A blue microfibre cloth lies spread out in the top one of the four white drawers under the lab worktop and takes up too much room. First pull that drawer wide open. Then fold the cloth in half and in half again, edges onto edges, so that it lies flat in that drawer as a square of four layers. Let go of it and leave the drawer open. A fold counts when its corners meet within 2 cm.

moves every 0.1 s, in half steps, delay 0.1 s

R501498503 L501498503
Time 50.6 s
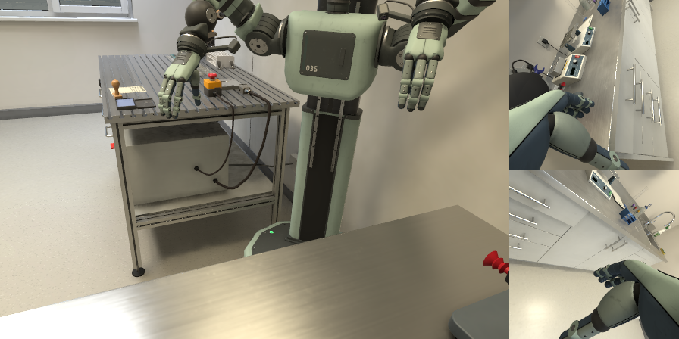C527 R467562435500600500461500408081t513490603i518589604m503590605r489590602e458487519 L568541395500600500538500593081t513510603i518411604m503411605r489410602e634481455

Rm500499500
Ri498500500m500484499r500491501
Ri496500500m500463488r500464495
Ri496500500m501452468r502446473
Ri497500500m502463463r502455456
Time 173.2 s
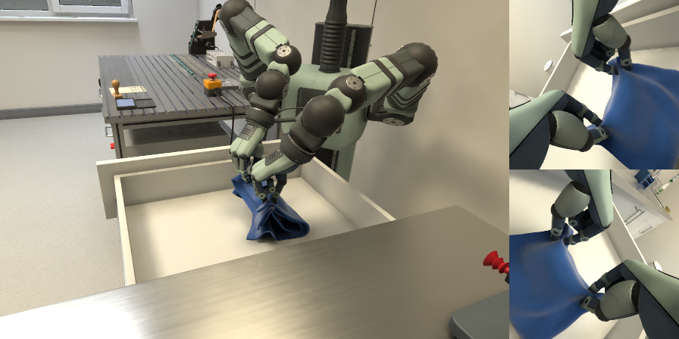C527 R505595420512599505433512427000t512532604i513548605m506538553r492536547e492519495 L515595398512599505599488495000t513468604i514452606m506462553r492464547e587535441

R545466524513498468500 L545464522513500468500
R545472524513500468500 L545470524513500468500
R541478522513500473500 L541478522511500472500i508536476
R536482518512500477500 L536482518510500476500
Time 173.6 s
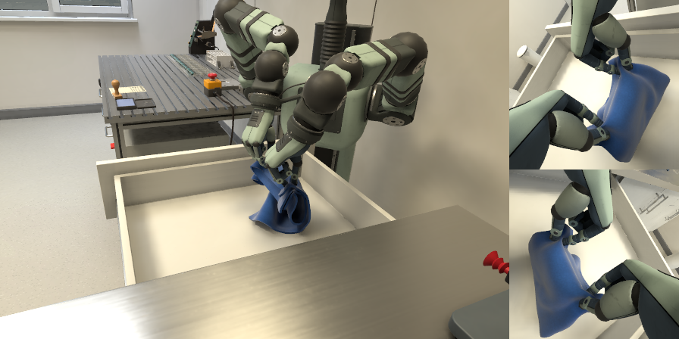C527 R515587425533593513438532428000t513532604i514547605m506538553r492536547e488518498 L524588403533593513594467493000t513469605i514453605m506462553r492464547e583531446

R527486513508500482500 L527486513508500482500
R518490510504500487500 L518490510504500487500t505462477
R508494507 L511494506
L505498504
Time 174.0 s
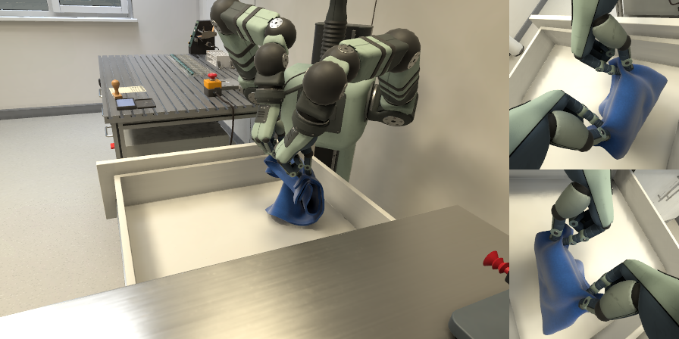C527 R521584427546587519443545431000t513531604i514547605m506538553r492536547e485519498 L530584406545587519589456491000t513470605i514454605m506462553r492464547e580530448

hold
hold
hold
hold
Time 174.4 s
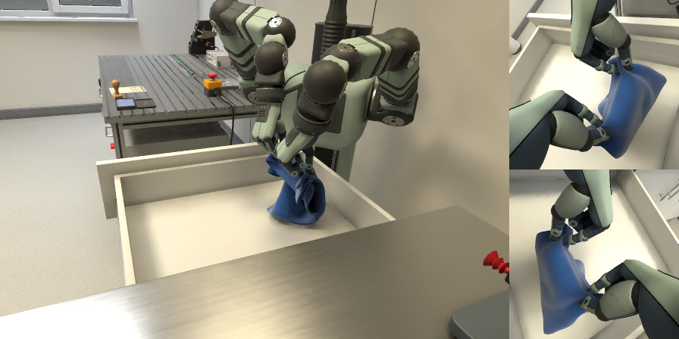C527 R521584428546587519444545431000t513531604i514547605m506538553r492536547e485519498 L531584406546587519589455491000t513470605i514454605m506462553r492464547e580529448

R498514506 L498514506
R492528510 L493528508501500498500
R482536511 L482536509
R473536510 L474538508
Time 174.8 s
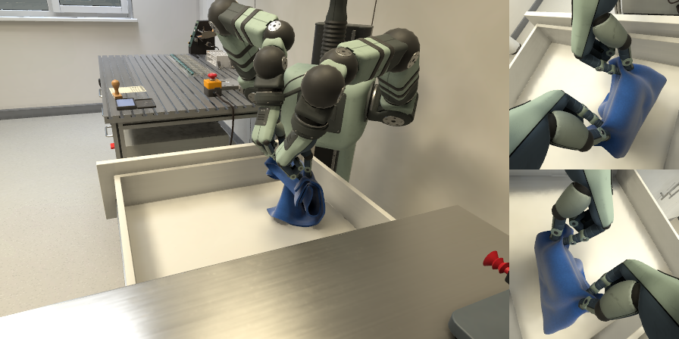C527 R521587428546587519444545431000t513531604i514547605m506538553r492536547e484520498 L530587406546587519589455491000t513470605i514454605m506462553r492464547e580530448

R473536512 L473538510
R477536513 L477536513
R487534519 L487532519
R495532521e476520496 L497532522
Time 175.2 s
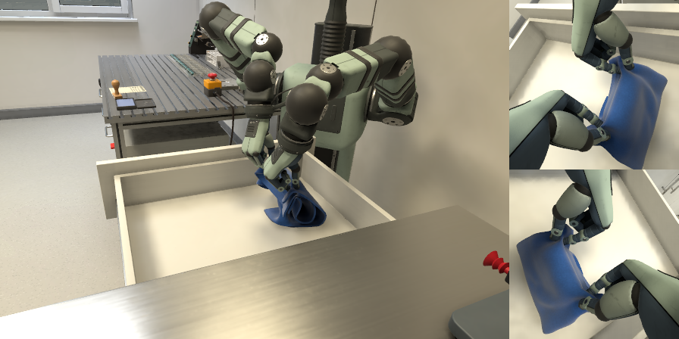C527 R515595430546587519444545431000t513531604i514547605m506538553r492536547e478523499 L525595408547586519588454491000t513470605i514454605m506462553r492464547e576534447

R501526522e480516497 L502526520
R502522518 L502520518
R502512511 L502510511
hold
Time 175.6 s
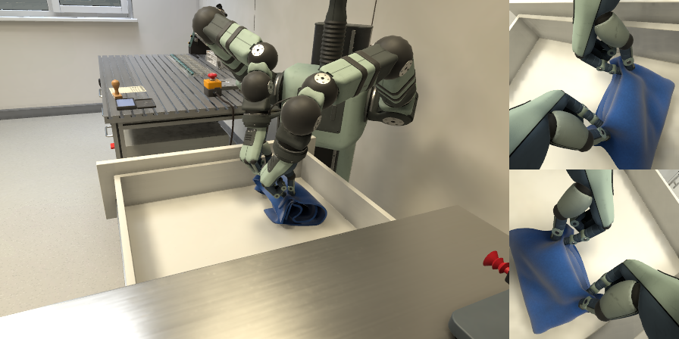C527 R514601434546587519443545431000t513531604i514547605m506538553r492536547e474525499 L524601412547586519588454491000t513470605i514454605m506462553r492464547e577533447

hold
hold
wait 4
R501484496499496502500 L505486497499498504500
R501468490497492508500 L506468494497494508500
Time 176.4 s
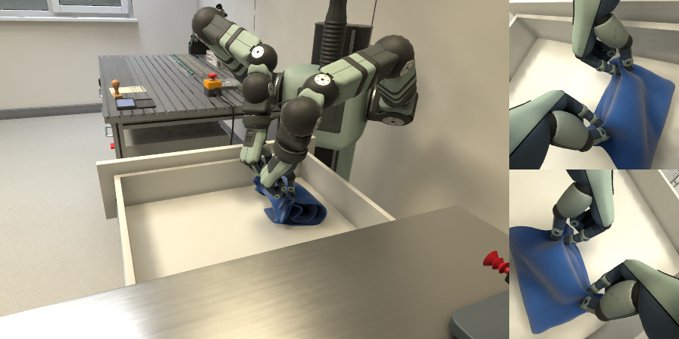C527 R515601434546587519443545431000t513531604i514547605m506538553r492536547e474525499 L524601412547586519588454491000t513470605i514454605m506462553r492464547e578533447

R501452485494488511500 L510452491494488511500
R501442484492484512500 L512442489491484514500
R499430477490482516500 L513430485490482516500
R499422470490480518500 L515422480490480518500
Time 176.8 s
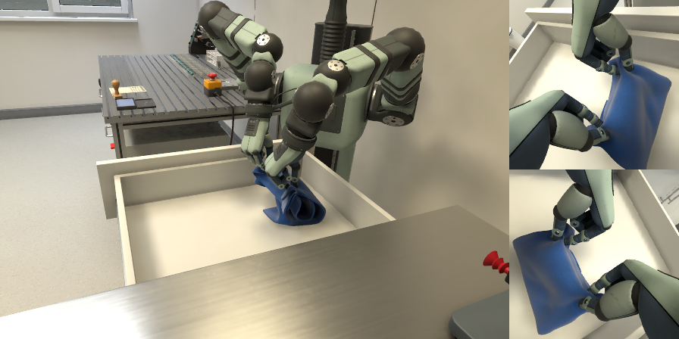C527 R514593431539590519447539425000t513532604i514547605m506538553r492536547e478521500 L525593410539590519592461499000t512470605i514454605m506462553r492464547e584528448

R499422458487476519500 L517422468487476519500
R498428444485474518500 L517428457487474521500i508536476
R496438429485474518500 L515438444485474518500
R496450418485474518500 L514450433486474516500t507462477
